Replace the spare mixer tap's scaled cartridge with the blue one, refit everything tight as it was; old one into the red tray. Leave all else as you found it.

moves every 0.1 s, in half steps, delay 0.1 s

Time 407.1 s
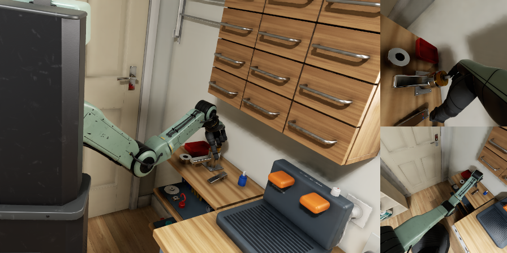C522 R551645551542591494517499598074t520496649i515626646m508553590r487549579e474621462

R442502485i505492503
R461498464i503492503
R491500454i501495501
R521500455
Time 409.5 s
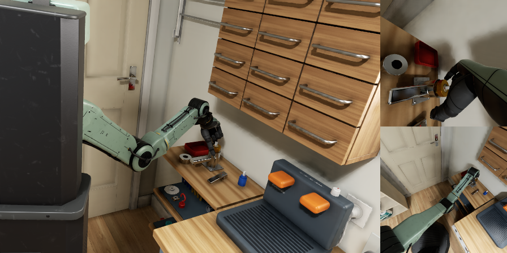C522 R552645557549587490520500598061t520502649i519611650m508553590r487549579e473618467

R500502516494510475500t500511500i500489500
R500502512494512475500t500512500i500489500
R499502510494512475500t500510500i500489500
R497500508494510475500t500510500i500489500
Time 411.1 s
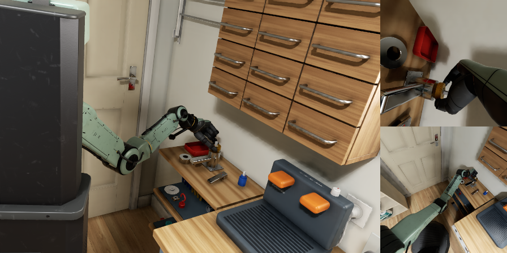C522 R553645560579560488515500599026t519524649i519586650m508552580r487549571e462626465

R499500492500464500500t502527494i504473493m500500497r500501497
R499500492500464500500t502525494i504474493m500501497
R501500494500464500500t502524495i503475494r500501498
R501500494500464500500t502523495i503476494m500501498r499502499
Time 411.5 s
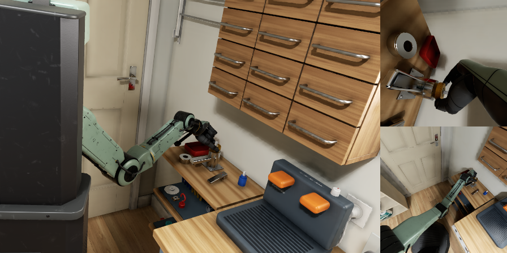C522 R553645560580559510487500599027t519524649i519587650m508553576r487550568e464630458

R501500492500464502500t502522495
R501500492500464502500i503477494
R501494494500472500500
R500488498t502524495i504475494
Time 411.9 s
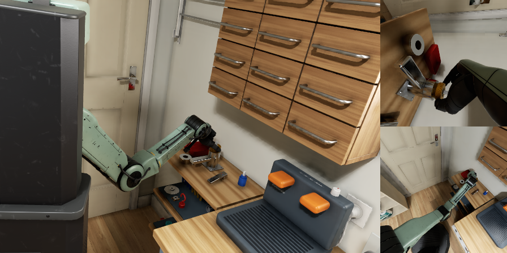C522 R553644560575559530463500593027t519524648i519587650m508554575r486552568e469630454

R500476500t502526494i504474493
R500462500
R500458500
R500464498500500502500
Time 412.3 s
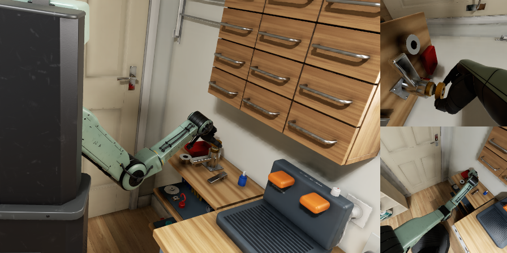C522 R553638560574559531462500592027t520524649i519587650m508554575r486552568e470629455

R500476500
R500488500
hold
hold
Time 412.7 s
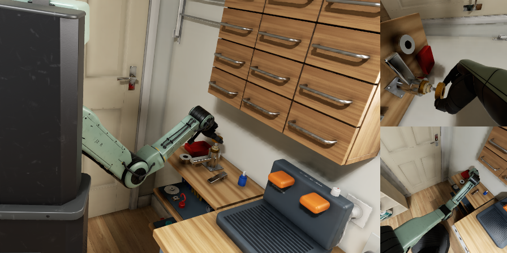C522 R553634559574560531462500592027t520524649i519587650m508554575r486552568e471628456

hold
R489492504500502500500
R476484513500504500500
R454494526500508500500
R432512534500512500500
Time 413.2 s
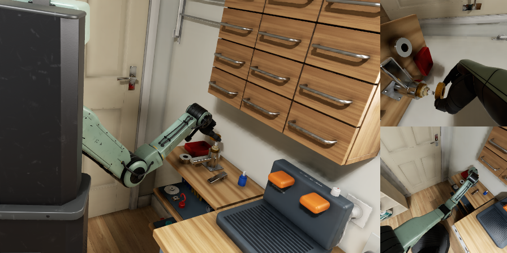C522 R549632561574560529464500593027t520524649i519587650m508554575r486552568e470628457

R419528541500514500500
R415538542500516500500
R417548540500516500500
R421554539500516500500
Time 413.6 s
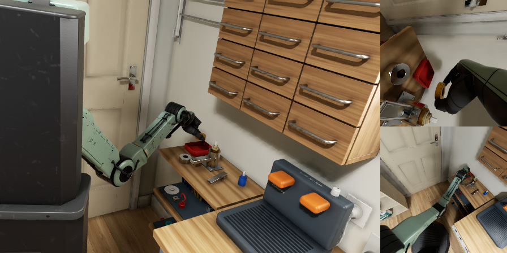C522 R532639570577561521475500597027t520524649i519587650m508554575r486552568e459631460

R425560539498516500500
R428564538500514500500
R432568534500514500500
R441568530500514500500
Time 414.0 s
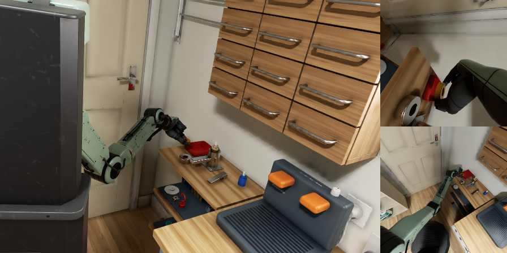C522 R515653578579561511487500599027t520524649i519587650m508554575r486552568e449632463

R456558522500512500500
R472550514500508502500
R487538506
R496528501
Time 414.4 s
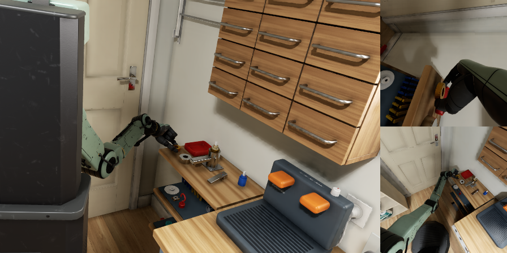C522 R507666582579561504495500600027t520524649i519587650m508554575r486552568e443631467

R500514500
hold
hold
Rt501519496i503480495
R500502500500498500500t500507499i501493499
